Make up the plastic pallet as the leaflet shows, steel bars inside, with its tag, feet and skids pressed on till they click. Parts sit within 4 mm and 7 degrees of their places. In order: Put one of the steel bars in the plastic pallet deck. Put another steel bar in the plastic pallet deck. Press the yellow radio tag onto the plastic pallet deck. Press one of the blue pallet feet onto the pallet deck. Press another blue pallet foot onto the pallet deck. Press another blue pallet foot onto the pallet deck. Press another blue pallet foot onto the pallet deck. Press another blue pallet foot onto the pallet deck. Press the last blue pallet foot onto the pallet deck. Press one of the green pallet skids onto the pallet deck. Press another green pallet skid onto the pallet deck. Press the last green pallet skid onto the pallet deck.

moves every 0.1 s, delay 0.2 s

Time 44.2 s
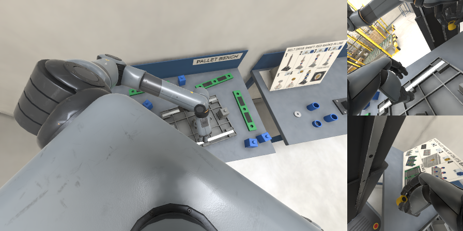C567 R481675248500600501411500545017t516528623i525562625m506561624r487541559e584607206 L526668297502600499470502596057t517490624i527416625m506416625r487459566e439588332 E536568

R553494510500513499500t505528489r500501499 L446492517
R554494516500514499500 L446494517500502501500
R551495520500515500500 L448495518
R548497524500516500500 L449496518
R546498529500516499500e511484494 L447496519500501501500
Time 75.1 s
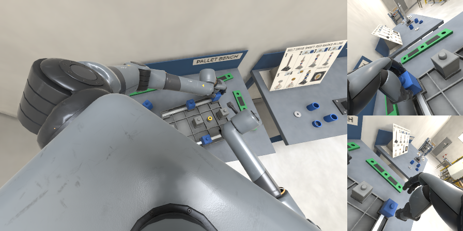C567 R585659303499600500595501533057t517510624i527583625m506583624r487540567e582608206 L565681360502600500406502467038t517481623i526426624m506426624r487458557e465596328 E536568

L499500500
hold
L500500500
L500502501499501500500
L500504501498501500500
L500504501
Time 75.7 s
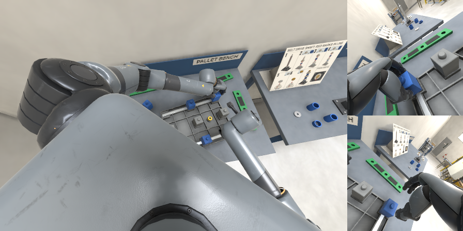C567 R585659303499600500595501533057t517510624i527583625m506583624r487540567e582608206 L565682360502600500406502467038t517481623i526426624m506426624r487458557e465596328 E536568

L499505500
L499505499
L499505499
L499506500
L499506500
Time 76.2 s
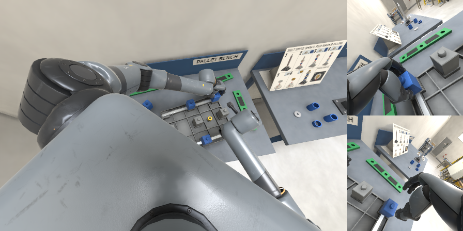C567 R585659303499600500595501533057t517510624i527583625m506583624r487540567e582608206 L565684361502600498405501468038t517481623i526426624m506426624r487458557e467596328 E536568

L499506499
L499507499
hold
R500500501499500500500
L498503500
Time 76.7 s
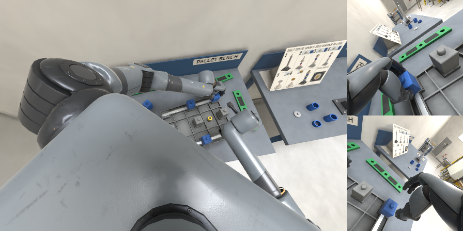C567 R585659303500600500595500533057t517510624i527583625m506583624r487540567e582609207 L566686361503600498405502468038t517481623i526427624m506426624r487458557e468596328 E536568

L498501499
L499499500
L499498500
L499497500
hold
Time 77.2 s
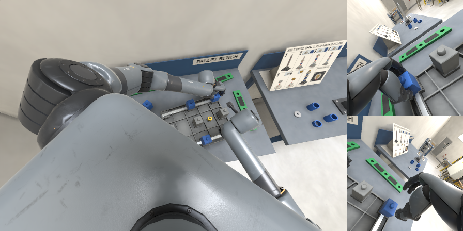C567 R585659303499600499595501533057t517510624i527583625m506583624r487540567e582609206 L565686361502600498405501468038t517481623i526426624m506426624r487458557e467596327 E536568

hold
L499499500t502484497i499508499m500508498
L499500500t500499500i500500501m500501500
Lt500501500i500499500m500499500
Lt500501500i500499500m500499500
Lt500502500i500499500m500499500
L500498500t500503500i500498500m500498500
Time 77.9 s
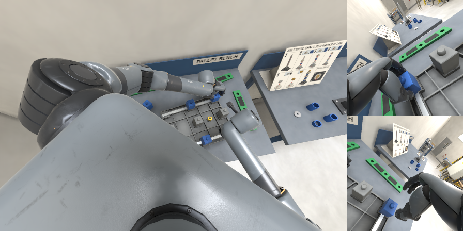C567 R585658303500600499595501533057t517510624i527583625m506583624r487540567e582609207 L565686361502600498405501468042t517483623i526424625m506424625r487458557e467596327 E536568

R500500500 L500490500t500508500i501492500m500492500r500501503
L500481500t500506500i501492500m500492500r500501505e490493509
L500473500i500496500m500496500r500501505e487489512
L499467501500501500500m500499500r500501506
L494465508500503500500t500502500i500499500m500499500
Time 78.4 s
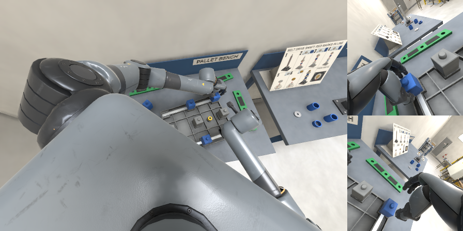C567 R585658303500600499595501533057t517510624i527583625m506583624r487540567e582609207 L565678361502600498405501468057t517490623i527416625m506416625r487459562e464593331 E536568

L487466516500505500500r500500503
L478470526500506500500
L469476533499508500500m500499500
L462481535499510500500
L458486533500511500500
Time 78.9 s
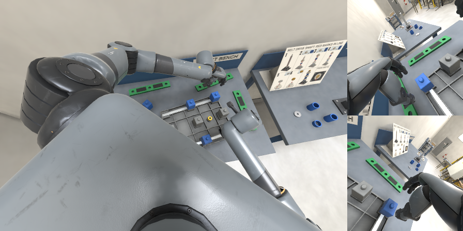C567 R585658303499600499595501533057t517510624i527583625m506583624r487540567e582608207 L556661371502600499403502477059t516491623i527415625m506415625r487460566e453581340 E536568

L453490527500512501500
L450491521499512500500
L446494514499513500500
L444497508500514500500
L445498501500515500500
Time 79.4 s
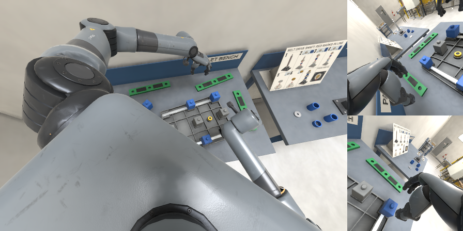C567 R585658303499600499595501533057t517510624i527583625m506583624r487540567e582608206 L530656385502600498400502499060t516491623i527415625m506415625r487460566e439569343 E536568

L446499496499515501500
L447500491499514501500
L447500486499514500500e472487490
L447501481500515500500e472484489
Re503498500 L448501476500515500500
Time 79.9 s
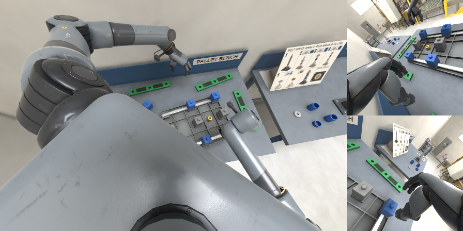C567 R585658303499600499595501533057t517510624i527583625m506583624r487540567e582609206 L501655382501600498403502526060t516491623i527415625m506415625r487460566e423564338 E536568

L449503472499514501500
L451505469499513501500
L453508465499513500500
L455510464499512500500
L459514464499510500500
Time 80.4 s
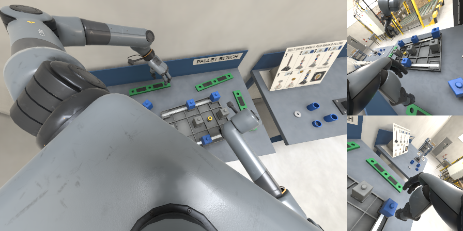C567 R585658303500600499595501533057t517510624i527583625m506583624r487540567e583608207 L475657367501600498413501550060t516491623i527415625m506415625r487460566e409554330 E536568

L464518465499509500500
L473524471500508500500
L480529479500507501500e499511497
L488530488499505501500e503517501
L495527495500503500500
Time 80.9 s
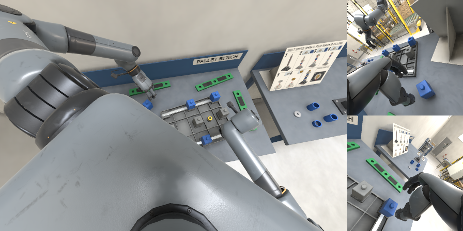C567 R585658303500600499595501533057t517510624i527583625m506583624r487540567e583608207 L457668351500600498423502564060t516491623i527415625m506415625r487460566e404553325 E536568

L498520499
L499512500
L500506499
L500502500
hold
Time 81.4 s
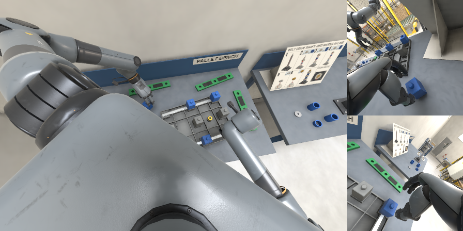C567 R585658303500600499595501533057t517510624i527583625m506583624r487540567e583608207 L456677349501600498425502566060t516491623i527415625m506415625r487460566e405560325 E536568

hold
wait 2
L501509499
L501518498
L501524498
L501525499t500497500i500501500m500503500
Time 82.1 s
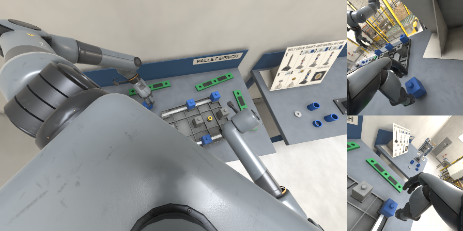C567 R585658303500600499595501533057t517510624i527583625m506583624r487540567e583608207 L456680349500600498425502566060t516491623i527415625m506415625r487460566e406563326 E536568

L501520500t500491500i499507500m500508500
L500513501t500488500i499510500m500512500
Lt500489500i499511500m500512500
Lt500490500i499512500m500512500
L500500500t501497499i500503499m500502499
